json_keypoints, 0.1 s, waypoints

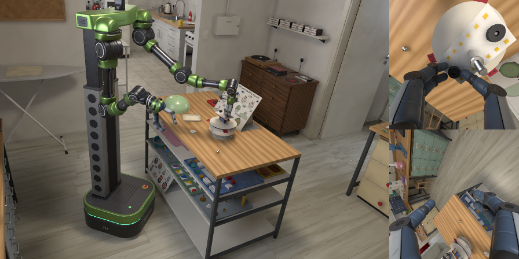R 505 -362 325, 62 -12 -78, -78 -1 -62, 72, tips 0 -45 145, 12 44 147, -12 44 147. L 735 233 184, -1 -9 -100, 4 100 -9, 23, tips 0 21 144, 12 -19 146, -12 -19 146. Base. Camera 1009 -1755 1093, -22 86 -47, 95 29 9
{"right": {"points": [430.7, -347.4, 418.0, 541.0, -361.5, 353.5, 468.9, -362.0, 296.1], "thumb": [0.0, -45.0, 145.1], "index": [11.5, 44.1, 146.6], "middle": [-11.5, 44.4, 146.8]}, "left": {"points": [736.2, 243.8, 303.4, 736.2, 254.7, 182.0, 734.5, 212.0, 185.8], "thumb": [0.0, 21.1, 144.3], "index": [11.5, -19.0, 146.1], "middle": [-11.5, -18.9, 146.1]}, "base": [0.0, 0.0, 0.000]}

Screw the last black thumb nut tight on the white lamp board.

{"right": {"points": [430.4, -347.4, 418.5, 540.9, -360.8, 354.0, 468.2, -361.6, 296.4], "thumb": [0.0, -45.0, 145.2], "index": [11.5, 44.2, 146.5], "middle": [-11.5, 44.8, 146.8]}, "left": {"points": [732.5, 243.4, 305.5, 727.3, 257.5, 184.2, 742.7, 213.9, 187.3], "thumb": [0.0, 22.0, 145.0], "index": [11.5, -21.1, 146.1], "middle": [-11.5, -20.5, 146.1]}, "base": [-0.1, -0.1, 0.000]}
